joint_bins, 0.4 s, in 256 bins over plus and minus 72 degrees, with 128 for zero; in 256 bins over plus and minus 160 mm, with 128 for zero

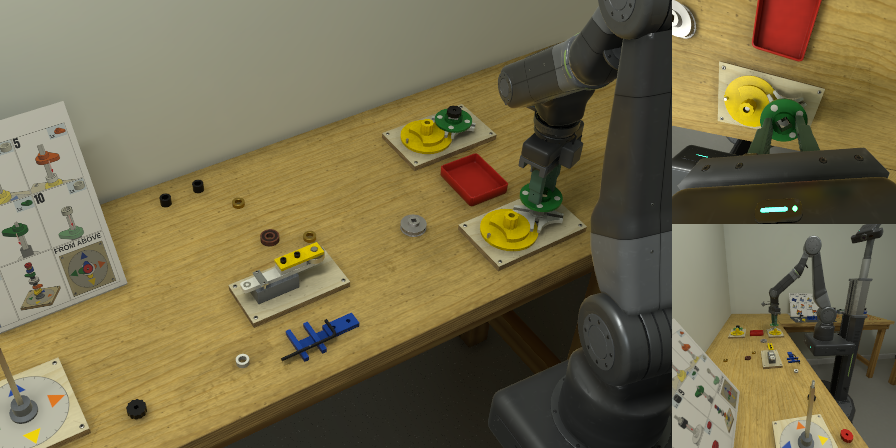R joints 10 26 107 0 47 -32, 417 -128 79, 0 0 -100, 38 -93 0, 32. Torso joints 413. Camera -415 666 1061, 64 -32 -69, -45 -89 0

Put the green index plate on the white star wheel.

128 131 129 128 123 128 0 128
